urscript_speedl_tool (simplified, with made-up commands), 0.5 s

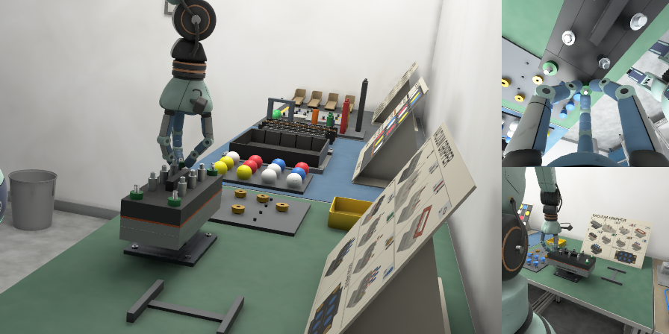R -100 271 1095, -1 100 0, -99 -1 17, 14, tips 0 -14 146, 13 8 146, -14 8 146. Base. Camera 401, 3 24 97, 99 -10 0

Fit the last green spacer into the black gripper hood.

speedl(in_tool([0.000, 0.000, 0.012, 0.01, -0.01, 0.00]), a=5)
rq_move(255)
set_thumb([0.000, 0.000, 0.000])
set_index([0.000, 0.000, 0.000])
set_middle([0.000, 0.000, 0.000])
set_base([0.000, 0.000, 0.000])
